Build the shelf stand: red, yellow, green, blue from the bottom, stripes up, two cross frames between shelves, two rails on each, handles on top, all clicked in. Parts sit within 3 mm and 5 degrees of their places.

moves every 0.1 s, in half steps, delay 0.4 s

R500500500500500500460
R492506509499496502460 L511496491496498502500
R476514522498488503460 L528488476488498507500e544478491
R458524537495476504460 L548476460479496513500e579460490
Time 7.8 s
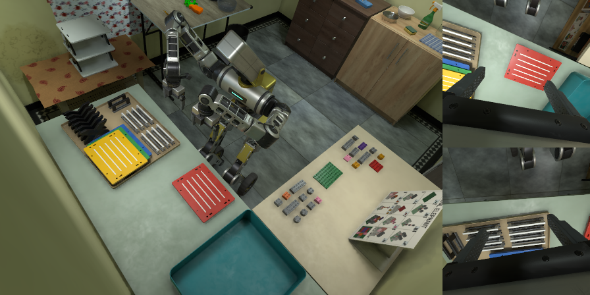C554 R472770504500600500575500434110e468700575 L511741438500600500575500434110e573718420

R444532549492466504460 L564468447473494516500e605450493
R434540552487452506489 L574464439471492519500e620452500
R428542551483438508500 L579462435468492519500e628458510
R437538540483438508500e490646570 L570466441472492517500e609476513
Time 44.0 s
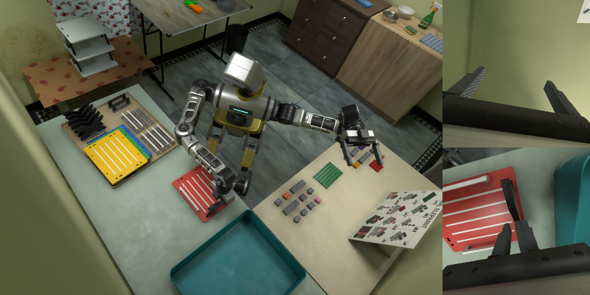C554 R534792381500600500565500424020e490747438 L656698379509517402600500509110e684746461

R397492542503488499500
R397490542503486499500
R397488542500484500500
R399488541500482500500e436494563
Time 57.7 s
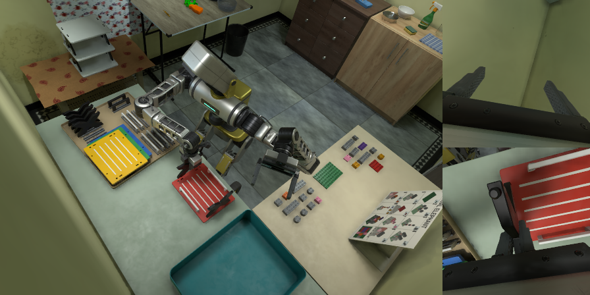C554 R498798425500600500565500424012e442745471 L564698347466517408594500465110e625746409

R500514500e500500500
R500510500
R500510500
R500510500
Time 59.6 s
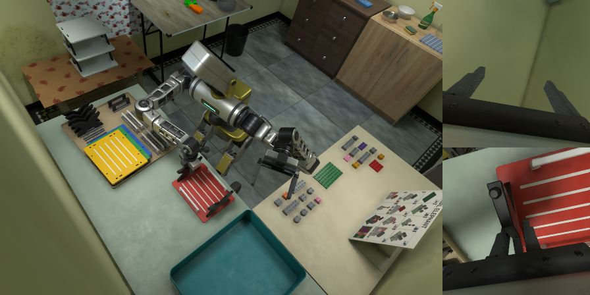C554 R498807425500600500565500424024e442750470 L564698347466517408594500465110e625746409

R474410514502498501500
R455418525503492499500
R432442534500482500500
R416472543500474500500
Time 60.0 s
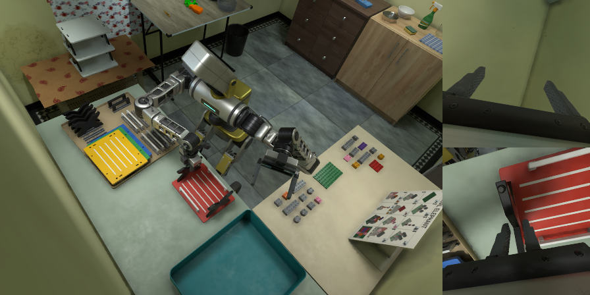C554 R498797425500600499564500423024e442746471 L564698347466517408594500465110e625746409

R409498547502470501500e432506573
R409512547502468501500e437512576
R409520547502462501500e442520579
R409522550501456498500e449522584
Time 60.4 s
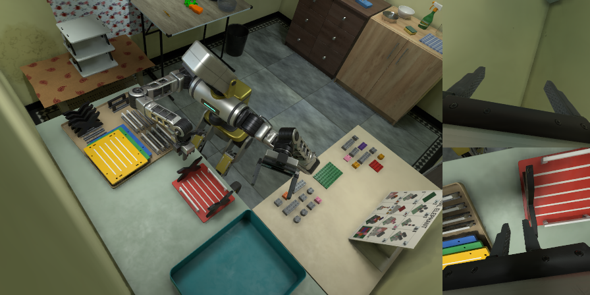C554 R486782431500600499571500430024e435739477 L564698347466517408594500465110e625746409

R411522554500450500500e456522588
R414522558502446501500
R417520560502444501500
R419520564502442501500
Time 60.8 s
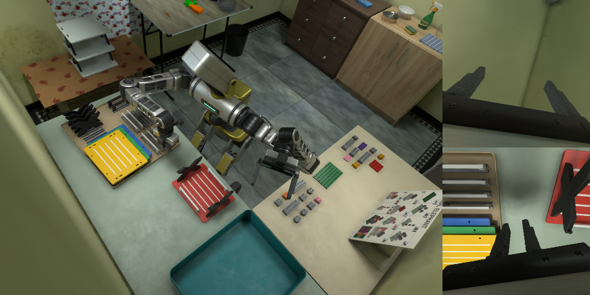C554 R467784441500600500587500450024e422741493 L564698347466517408594500465110e625746409

R421522568502440501500
R425522570500440500500
R429520575500442500500
R434520578502446501500e506504603
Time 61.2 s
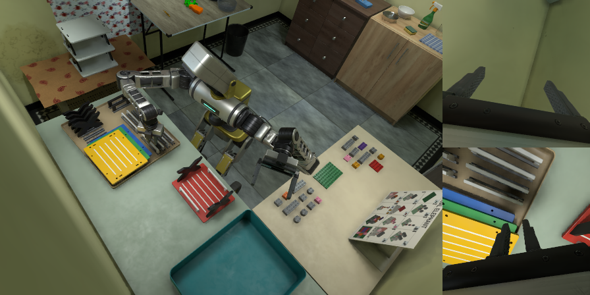C554 R448789454500600500599500488024e413747513 L564698347466517408594500465110e625747409

R437520581502452501500e514498603
R437520583500458500500
R441522586500462500500
R442520584502466501500
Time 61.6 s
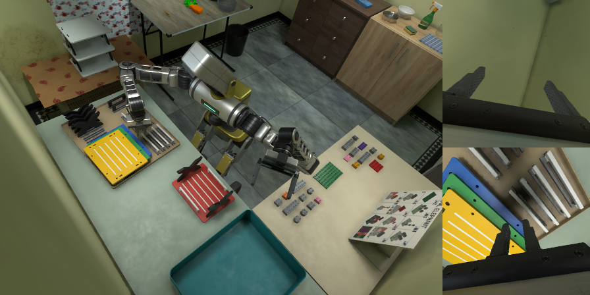C554 R432793469500600499595500530024e411751535 L564698347465517408594500465110e625747409

R444518581502472501500
R447518576500478500500
R457514561500484500500
R470510542500490500500
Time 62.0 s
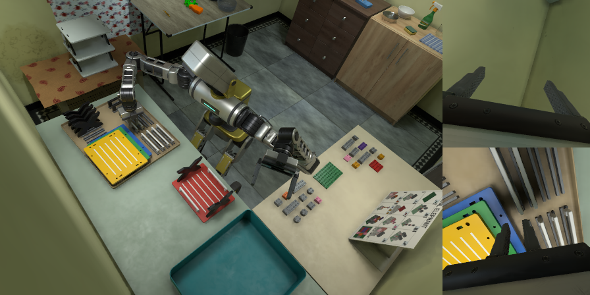C554 R419798487500600500582500557024e415751557 L564698347466517408594500465110e625746409

R485506523502494501500
hold
hold
hold
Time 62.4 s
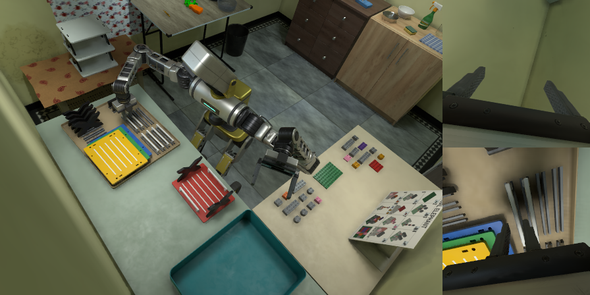C554 R409801501500600500573500569024e423750571 L564698348466517408594500465110e625746409

R503512495
R508526491
R511536488
R511536488
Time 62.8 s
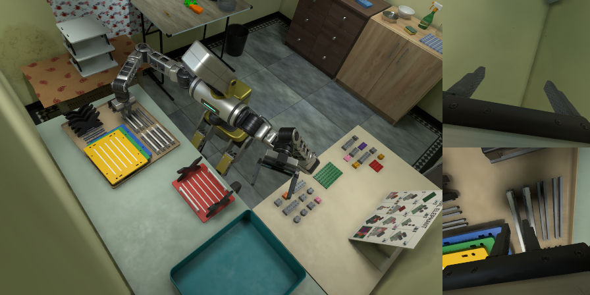C554 R408802503500600500571500570024e424750574 L564698347466517408594500465110e625746409

R508532491
R507526493
R505516496
hold
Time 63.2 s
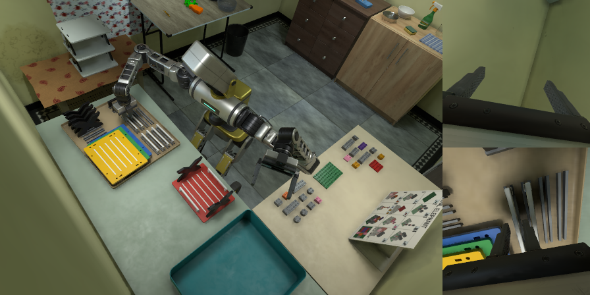C554 R410808502500600500571500570024e423750572 L564698347466517408594500465110e625746409

hold
R500500500498500499476
hold
R499500502500500500500
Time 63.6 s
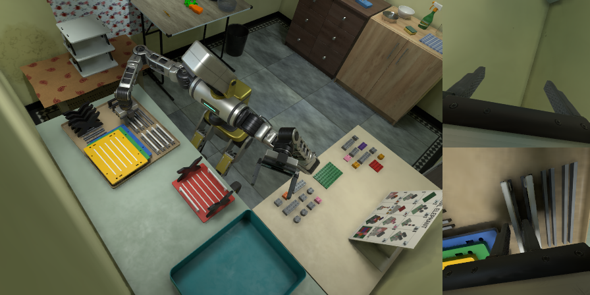C554 R411812500500600500571500570024e422751571 L564698347466517408594500465110e625746409

hold
hold
hold
R500476500
R501450498
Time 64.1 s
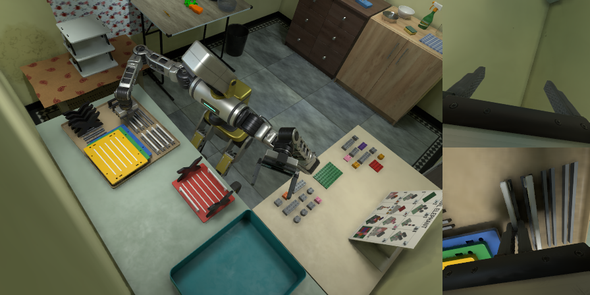C554 R411812500500600500571500570007e423751571 L564698347466517408594500465110e625746409

R498426492
R495416482
R487424455
R480442429e459494425
R474466409e457494406
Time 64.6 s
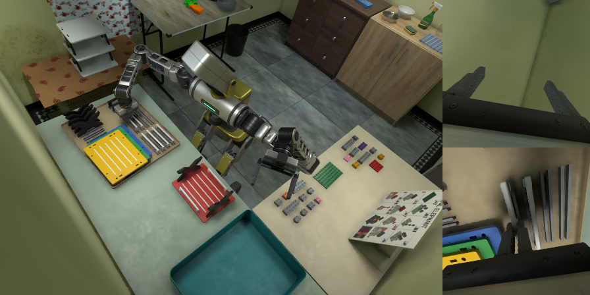C554 R411807500500600500571500570007e423751572 L564698347466517408594500465110e625746409

R472484402e464496399
R470494396e470500396
R470496396e479498397
R470496396e488496399
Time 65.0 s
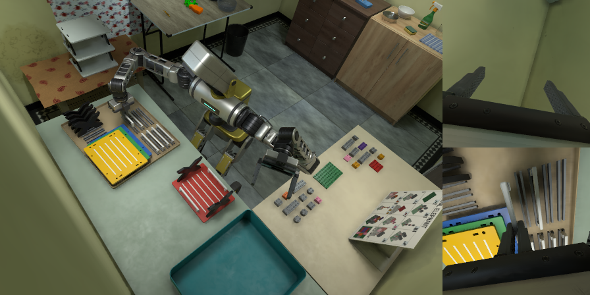C554 R408791491500600500571500570007e417750562 L564698348466517408594500465110e625746409

R469494398e496492397 Le500500500
R469494398e505492395
R469496398e514490396
R470496396
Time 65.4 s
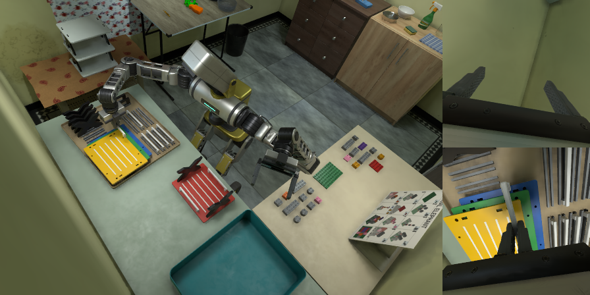C554 R402789470501600500571499570007e411749540 L564698347466517408594500465110e625746409

R469496398
R472506409
R474514423
R482526447
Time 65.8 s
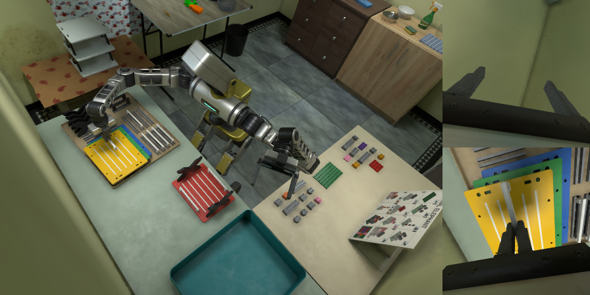C554 R396787445501600500571499570007e414746510 L564698347466517408594500465110e626746409

R490536472
R494532491
R496516499
hold
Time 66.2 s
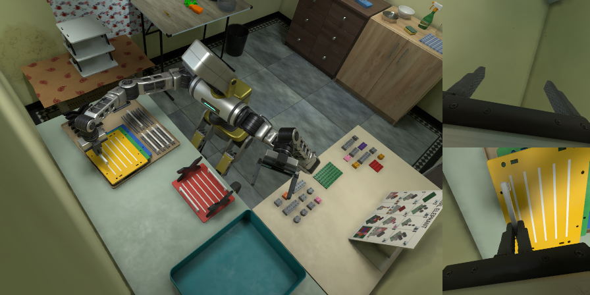C554 R391788429501600500571499570007e421745493 L564698347466517408594500465110e626746409

R500500500
hold
R500506500
R501514498
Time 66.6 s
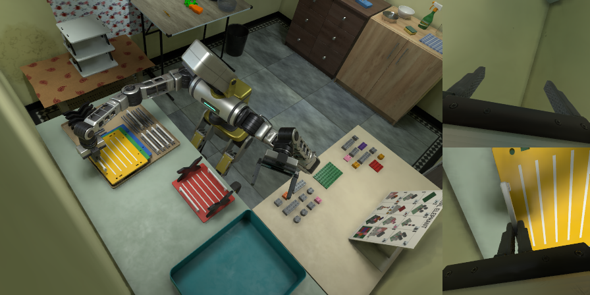C554 R390794425500600500571500570007e425746488 L564698347466517408594500465110e626746409

R501520498
R503520499
R500518500
R500514500
R500512500
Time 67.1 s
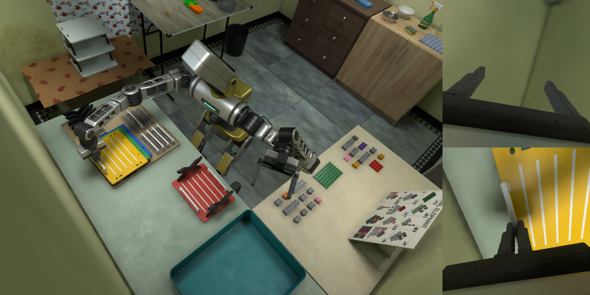C554 R390795425500600500571500570007e425747488 L564698347466517408594500465110e626746409

R500510500
R500510500
R500512500
R500512500
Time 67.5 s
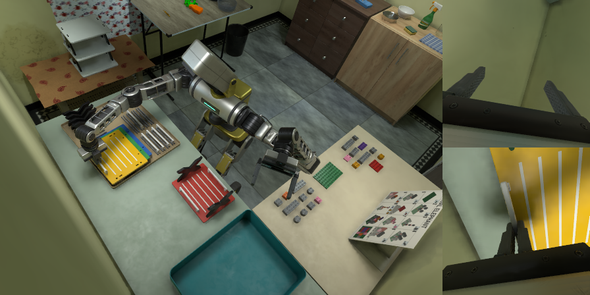C554 R390799425500600500571500570007e424749488 L564698347466517408594500465110e626746409

R500510500
R500508500
R500508500
hold
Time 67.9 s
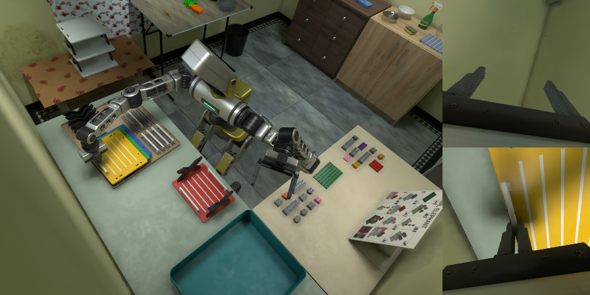C554 R390801425500600500571500570007e424750488 L564698347466517408594500465110e626746409

hold
R500500500
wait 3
R500502500500500500517
hold
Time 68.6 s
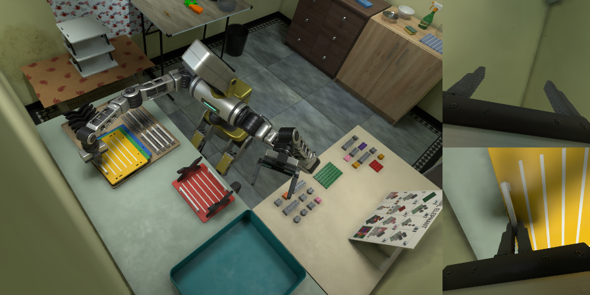C554 R390802425500600500571500570007e424751488 L564698347466517408594500465110e626746409

hold
hold
hold
hold
hold
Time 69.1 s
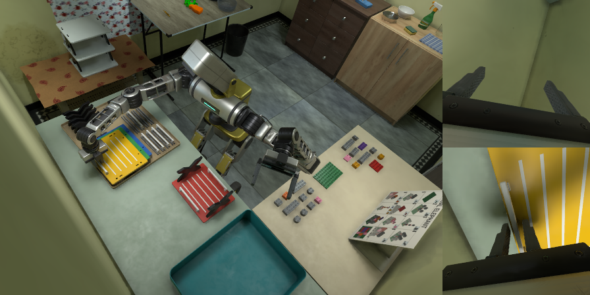C554 R390802425500600500571500570024e424751489 L564698347466517408594500465110e626746409

hold
R500496500 L500498500
R500488500e501488498 L500488500e500488500
R500476500e501474498 L500476500e500476500
R500464500e501464498 L500464500e502464501
R500456500e500456500 L500456500e500456500
R500446500e500450500 L500446500e497448498
R500444500e500450500 L500444500e495448497
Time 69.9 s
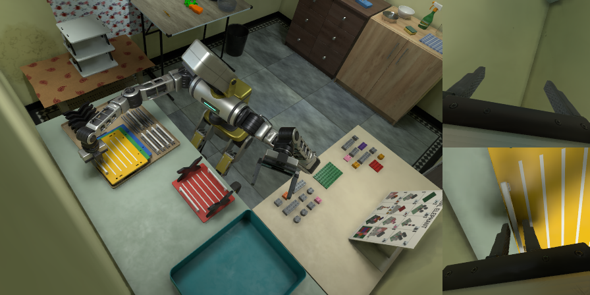C554 R390801425500600500571500570024e424750489 L564697347466517408594500465110e625745409

R500454500e500456500 L500454500e498456499
R500462500e500460500 L500460500e500460500
R500460500e501460498 L500460500e500460500
R500460500e500460500 L500460500e502460501
